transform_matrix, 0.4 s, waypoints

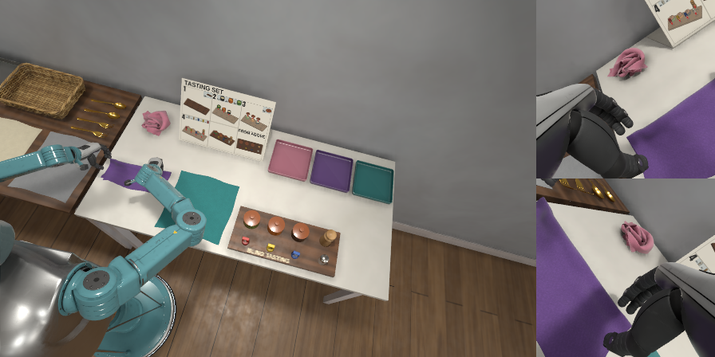R 560 -114 875, 2 0 -100, 96 26 1, 39, tips 15 20 124, 21 74 125, 4 74 125. L 555 112 905, 0 -19 -98, -100 4 -1, 41, tips 15 -19 124, 21 -75 126, 4 -75 126. Base. Camera 36 -581 2051, 46 0 -89, 18 -98 10
right matrix: -0.264 0.964 0.016 0.560 0.964 0.264 -0.003 -0.114 -0.007 0.015 -1.000 0.875; gripper: 0.039; thumb: 0.015 0.020 0.124; index: 0.021 0.074 0.125; middle: 0.004 0.074 0.125
left matrix: -0.046 -0.999 0.000 0.555 -0.980 0.045 -0.192 0.112 0.191 -0.009 -0.981 0.905; gripper: 0.041; thumb: 0.015 -0.019 0.124; index: 0.021 -0.075 0.126; middle: 0.004 -0.075 0.126
base: 0.000 0.000 0.000

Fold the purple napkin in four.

right matrix: -0.529 0.848 0.011 0.547 0.849 0.529 0.005 -0.109 -0.001 0.012 -1.000 0.875
left matrix: -0.041 -0.999 -0.012 0.538 -0.926 0.043 -0.375 0.115 0.375 -0.005 -0.927 0.926; gripper: 0.044; thumb: 0.016 -0.017 0.124; index: 0.021 -0.077 0.126; middle: 0.004 -0.077 0.126
